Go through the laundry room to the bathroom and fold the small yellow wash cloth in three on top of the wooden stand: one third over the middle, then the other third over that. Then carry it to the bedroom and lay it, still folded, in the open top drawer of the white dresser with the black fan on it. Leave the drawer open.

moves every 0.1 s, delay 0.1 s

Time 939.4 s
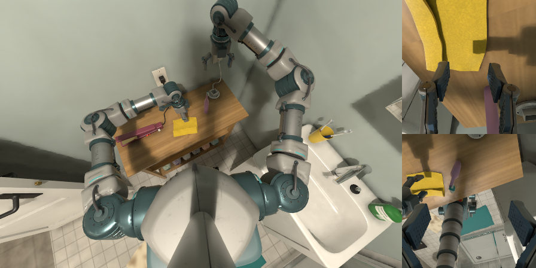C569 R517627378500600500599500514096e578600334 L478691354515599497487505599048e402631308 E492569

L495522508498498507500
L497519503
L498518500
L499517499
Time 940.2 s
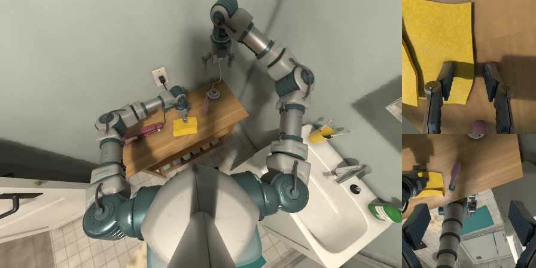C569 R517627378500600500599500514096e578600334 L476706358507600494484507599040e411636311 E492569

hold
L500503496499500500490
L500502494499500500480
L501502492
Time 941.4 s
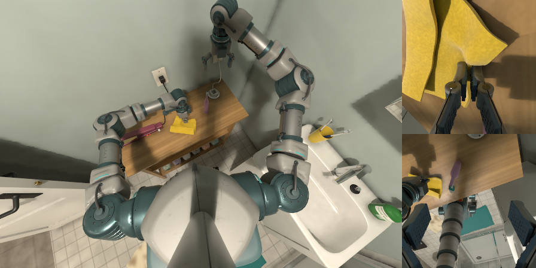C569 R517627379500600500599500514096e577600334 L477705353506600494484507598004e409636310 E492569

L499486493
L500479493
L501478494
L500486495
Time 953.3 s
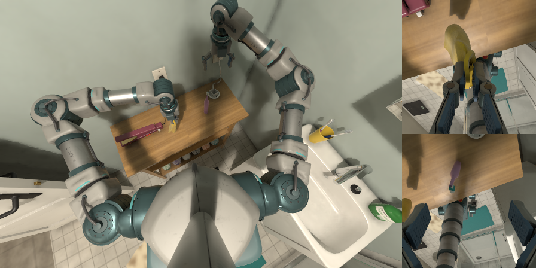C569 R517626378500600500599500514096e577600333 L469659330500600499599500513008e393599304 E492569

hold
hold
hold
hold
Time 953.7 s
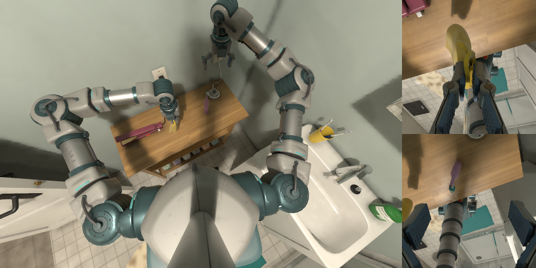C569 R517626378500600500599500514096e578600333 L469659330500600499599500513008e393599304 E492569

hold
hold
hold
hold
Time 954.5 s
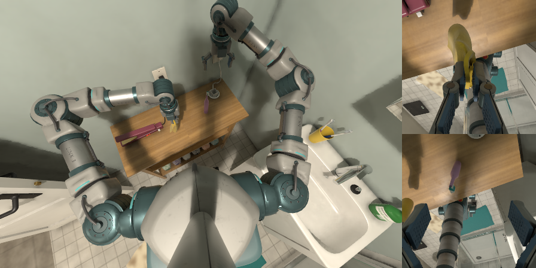C569 R517626378500600500599500514096e578600333 L469659330500600499599500513008e393599304 E492569

E517497
E540492
E568487
E596481
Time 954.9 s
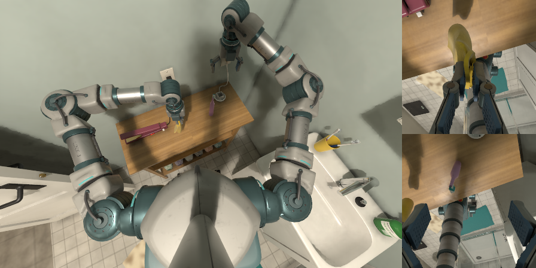C568 R530627376500600500600500505096e586600325 L478660332500600499600500503008e400599313 E497568

E621476
E642472
E659469
E669467
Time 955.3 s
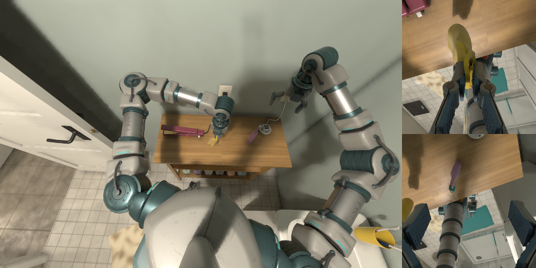C562 R595628340500600500589500455096e619601269 L528661329500600500588500453008e451600351 E527562

E673466
E672466
E664468
E650471
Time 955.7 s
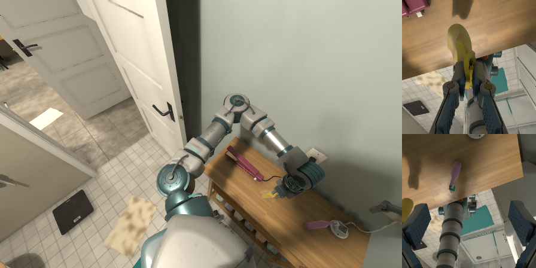C553 R642631246500600500535500406096e611604177 L584664282499600500534500406008e543603351 E569553

E630475
E606479
E578485
E548491
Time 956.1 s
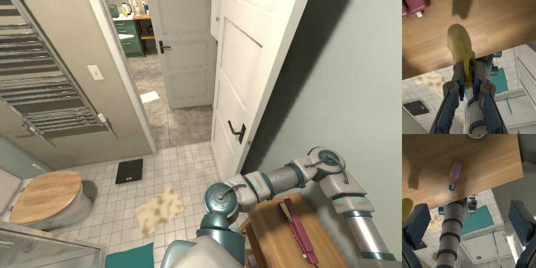C547 R628633168500600500481500402096e565606125 L598666229500600500479500402008e599605309 E601547

hold
hold
hold
hold
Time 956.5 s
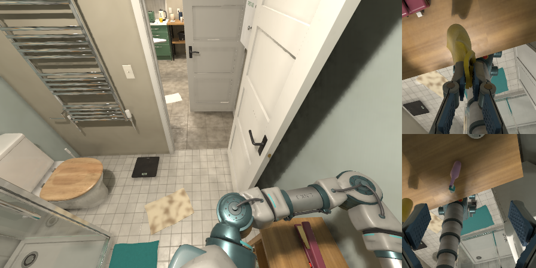C546 R619633153500600500469500405096e552606118 L597666217500600500468500405008e607605297 E608546

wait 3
B497502506
B491506519
B483510534
B476514547
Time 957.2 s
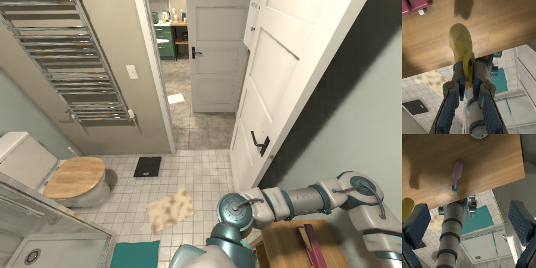C545 R619634153500600501469501405096e553607122 L597666218499600501467501405008e605605302 E608546

B470517558
B465520567
B463520571
B463520572
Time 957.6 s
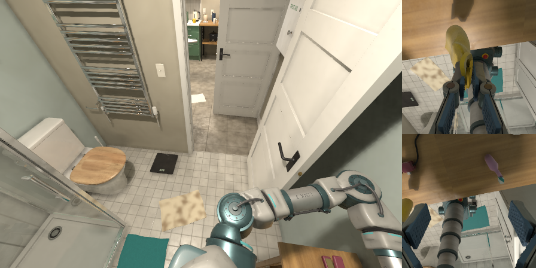C546 R619633154500600500469500405096e552606120 L597666218499600500467500406008e607606299 E608546

B465518569
B468517562
B473514552
B480511539
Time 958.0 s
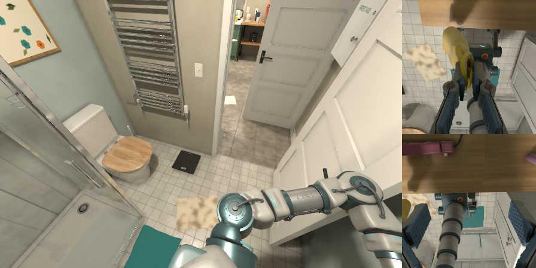C546 R619633152500600500469500405096e552606116 L597666216499600499467499406007e607605295 E608546

B488507524
B495504511
B498506510
B497512519
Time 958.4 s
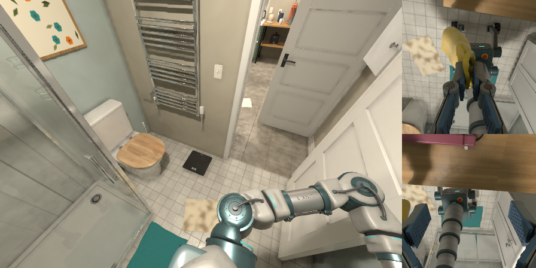C546 R619633151500600500469500405096e552606115 L597666215500600500467499406007e608605293 E608546

B494521532
B491529544
B488537554
B485541563
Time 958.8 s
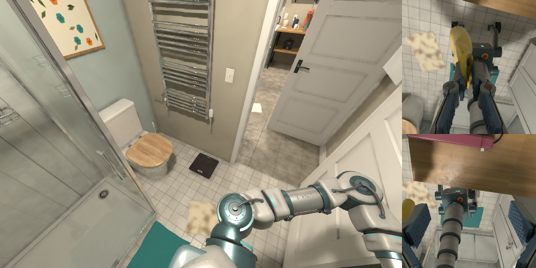C545 R620634155500600501469501405096e554607123 L598666219500600501467501406007e608606302 E608546

B484544570
B483545575
B482547577
B481546577
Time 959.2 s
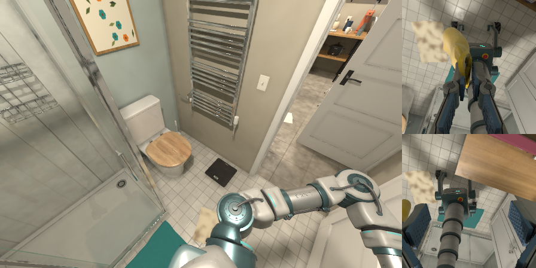C546 R619633154499600500469500405096e552606119 L597666218499600500467499406007e607606299 E608546

B482545574
B484543569
B486539562
B488533554
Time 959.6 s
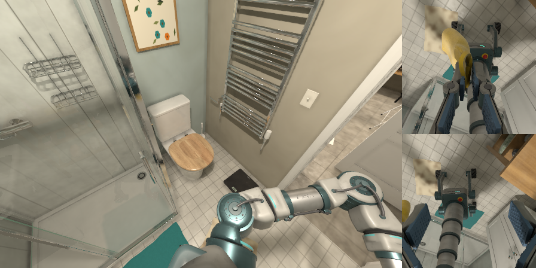C546 R619633152500600500469500405096e552606117 L597666216499600500467500406007e607605296 E608546

B490527543
B493520531
B496511518
hold
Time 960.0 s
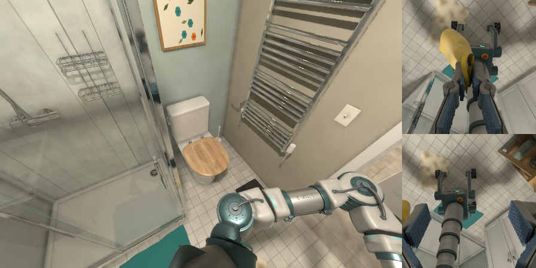C546 R619633151500600499469499405096e551606114 L597666215499600499467499406007e607605293 E608546

hold
hold
hold
hold
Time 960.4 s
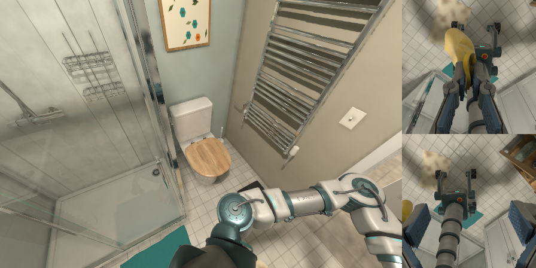C546 R619633151500600500469500405096e551607117 L597666216499600500467500406007e607605296 E608546

hold
hold
hold
hold
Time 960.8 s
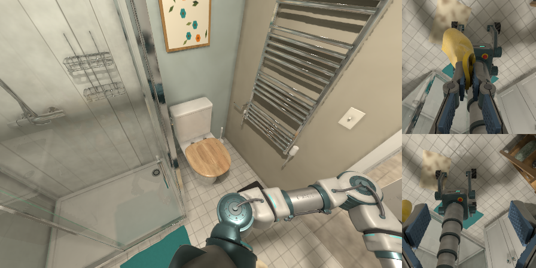C546 R619633153500600500469500405096e552606118 L597666217499600500467500406007e607605297 E608546

hold
hold
hold
hold
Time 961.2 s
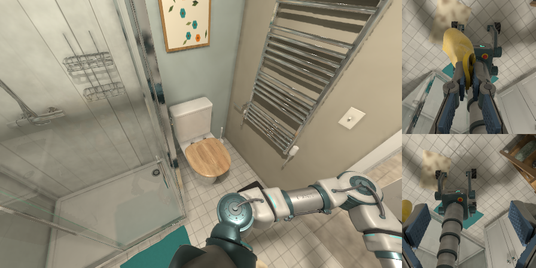C546 R619633152500600500469500405096e552606118 L597666217499600500467500406007e607605297 E608546

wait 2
R499499501
R499501503501501500500
R500505507504503500500
R501510511506506501500
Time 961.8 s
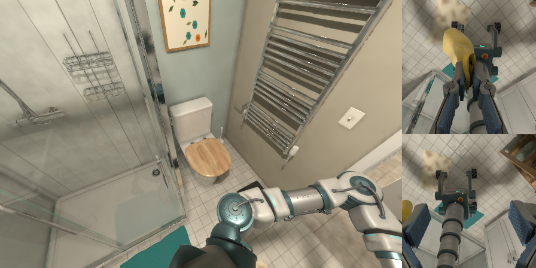C546 R619633153500600501468501405096e552607118 L597666217499600500467500406007e607605297 E608546

R502514514509508502500
R503517518511510502500
R503520523514513503500
R503523527516516505500
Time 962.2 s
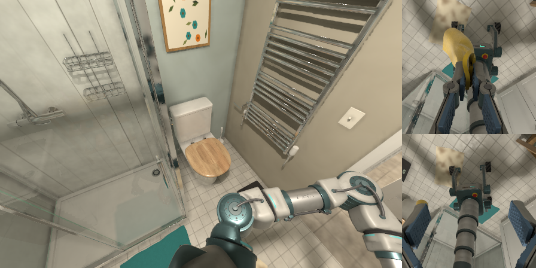C546 R621641160498599516455513411096e553614118 L597666217499600500467500406007e607605297 E608546

R503525530518519507500
R504525533521522510500e503526504
R504525536523524513500
R503524537524527516500
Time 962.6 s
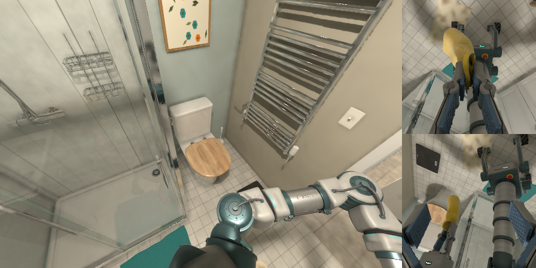C546 R623650171495592540433526430096e554622119 L597666217499600500467500406007e607605297 E608546

R504523538526530520500
R505522537527532525500
R507520535529533530500
R509519531531534535500
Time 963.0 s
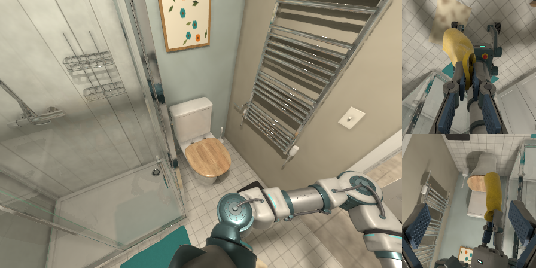C546 R625661187495569572405518475096e553638121 L597666217499600500467500406007e607605297 E608546

R511519525532535540500
R514521519533535545500
R517524511534534549500
R518531502537533553500
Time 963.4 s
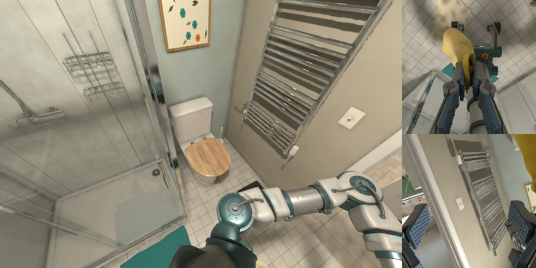C546 R630670198509530595411461521096e547656125 L597666217499600500467500406007e607605297 E608546

R518538492539532556500
R516548484541531558500
R514557476544532559500e466543520
R510568468548533560500e462543523
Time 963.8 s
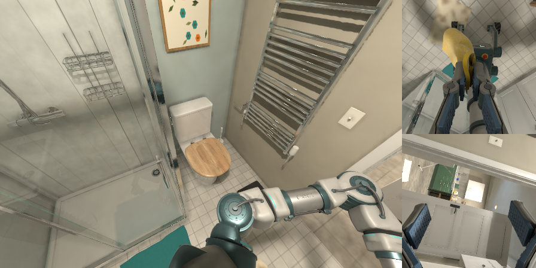C546 R639690194549496587493400499096e533678132 L597666217499600500467500406007e607605297 E608546

R506576460552536559500e461539525
R500581453554540556500
R494578451550541549500
R487571453544540542500
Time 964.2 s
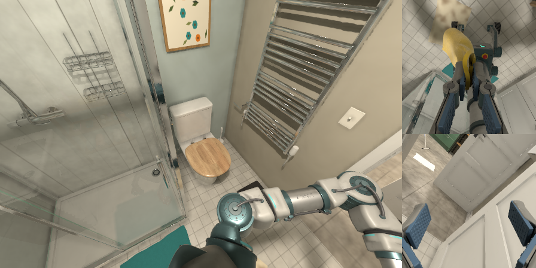C546 R642718179585500552542441431096e520690139 L597666217499600500467500406007e607605297 E608546

R481562459538538537500
R475556466533536534500
R469551474530533532500
R463547483528529531500
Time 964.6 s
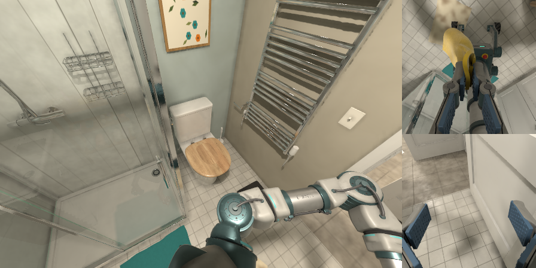C546 R634746162593535510507511401096e509697148 L597666217499600500467500406007e608605297 E608546

R459543491527527529500
R455539499526524528500
R451534506525522528500
R450527513524519527500
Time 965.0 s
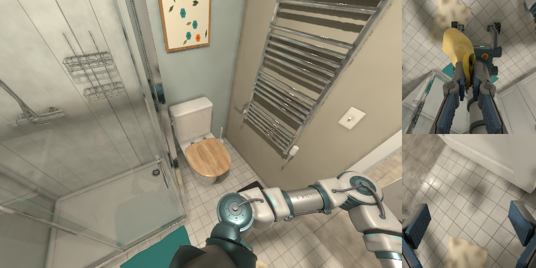C546 R617766157571571499458541419096e503701155 L597666217499600500467500406007e608605296 E608546

R451521517523517525500
R454516520521514523500e492503515
R456511521519512522500e493503515
R459506521518510520500e494502512
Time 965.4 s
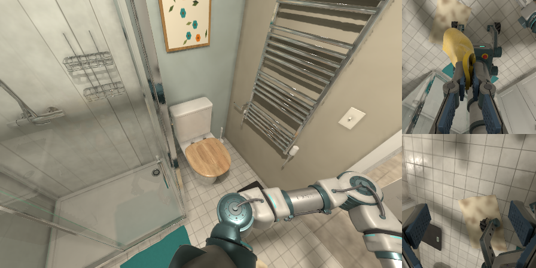C546 R596776164542590512424542450096e497703161 L598666217499600500467500406007e608606296 E608546

R463502520517509518500
R468499519515507516500
R472497517513505514500
R476496514511504511500
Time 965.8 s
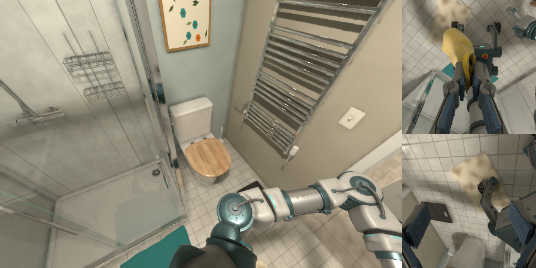C546 R580778172520593531409529470096e494704165 L598666217499600500467500406007e608606296 E608546

R481495512509503509500e498501507
R486495509506502507500
R490496506504501505500
R494498503503501503500
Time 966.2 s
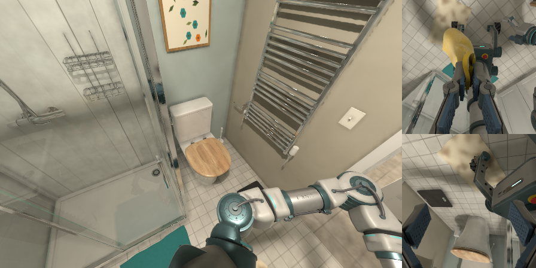C546 R572777177509590542404520478096e492704168 L598666217499600500467500406007e608606296 E608546

hold
hold
R500498500
hold
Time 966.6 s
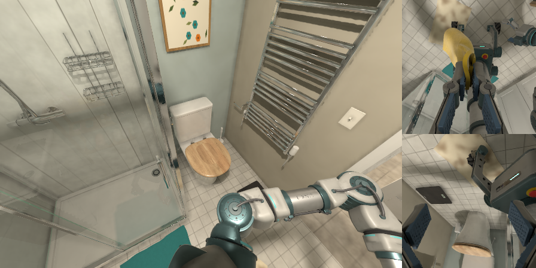C546 R571776178507589545404518480096e491704168 L598666217499600500467500406007e608605296 E608546

hold
R499497501
hold
hold
hold
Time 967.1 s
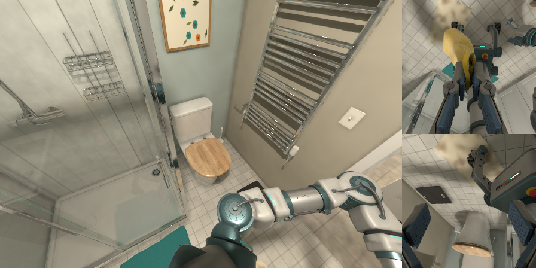C546 R570776178507589545404518480096e491704168 L598666217499600500467500406007e608605296 E608546

L499499500
L497502498500503500500
L494511494500510500500e501500491
L489522489500519499500e502500484
L484532485500529499500e502499476
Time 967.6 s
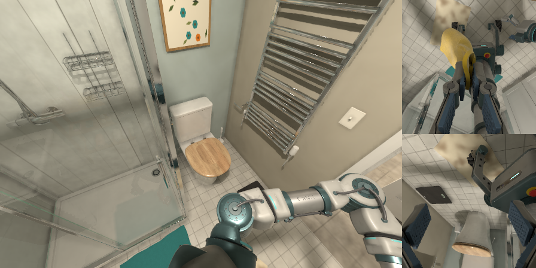C546 R570776178507589545404518480096e491704168 L595671214500600500454500411007e608605292 E608546

L478540484499537500500e502501472
L475547486499543500500e501502468
L473549491499548500500e499501465
L472549496500549500500e498501465
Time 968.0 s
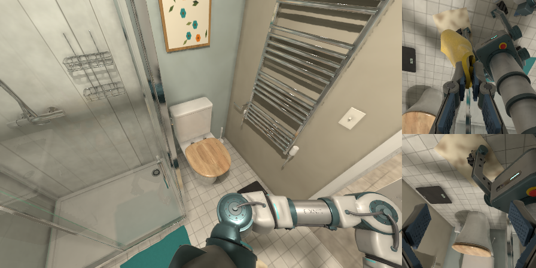C546 R571776178507589545404518480096e491704168 L587689209500600500416500446007e609606283 E608546

L474545501499547501500e497502469
L477539505499543501500e496500471
L481531508500536501500e496500476
L486522508500527501500e497502484
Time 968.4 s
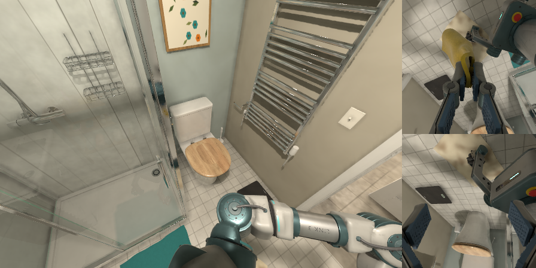C546 R571776179507589545404518480096e491704168 L577708209499600501400498510007e608607269 E608546

L491513506500517501500e498502490
L496504503500508501500e499500496
L499499501
hold
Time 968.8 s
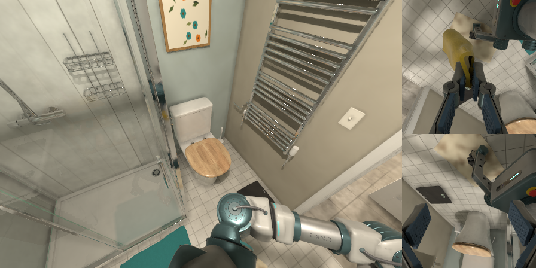C546 R571776179507589545404518480096e492704168 L574713211497600501405497531007e607606263 E608546

hold
hold
hold
L499499501499501500500
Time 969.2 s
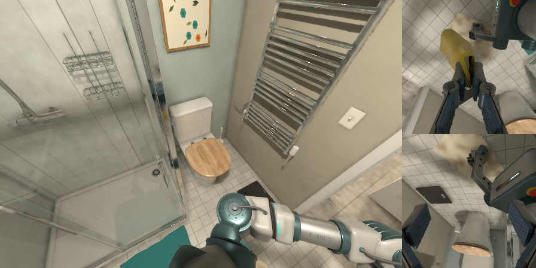C546 R571776179507589545404518480096e491704168 L575713211497600501405497530007e607606263 E608546

L499499502
hold
hold
hold
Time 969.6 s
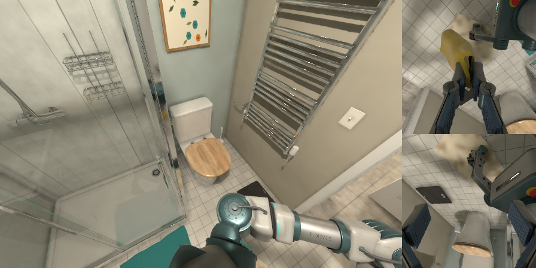C546 R571776179507589545404518480096e491704168 L575713211497600501405497531007e607607264 E608546

hold
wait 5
E497500
E484500
E461500
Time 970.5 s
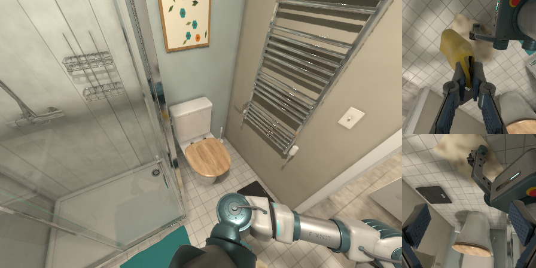C546 R571776179507589545404518479096e492704168 L575713212497600501405497530007e607607265 E608546

E431500
E400500
E373500
E353500
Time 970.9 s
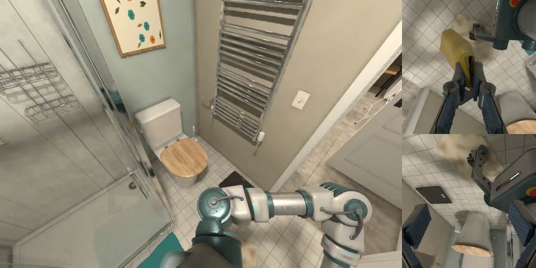C546 R583776203493589545415518451096e511704169 L577713235497600500400497500007e591606295 E590546

E340500
E335500
E339500
E350500
